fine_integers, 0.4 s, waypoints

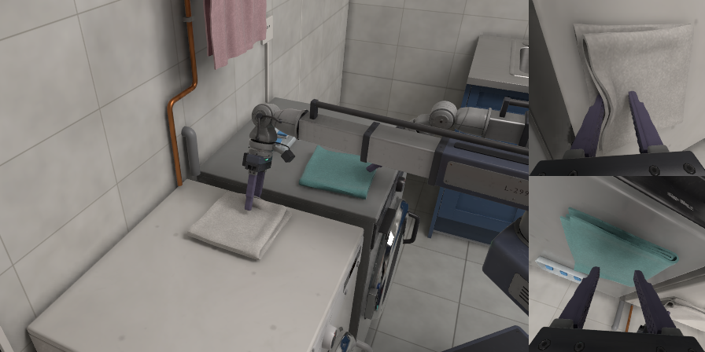R 525 310 930, 48 48 -73, -84 49 -23, 51. L 506 678 884, -27 27 -92, -64 66 38, 34. Camera -420 965 1633, 78 -27 -56, -34 -94 -1
52542,30966,92983,-12937,20287,2086,5115,50647,67788,88425,11046,-27302,-5431,3441

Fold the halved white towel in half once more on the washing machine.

52523,30960,92999,-12982,20217,2076,5115,53074,65242,90501,10578,-26133,-7840,4891
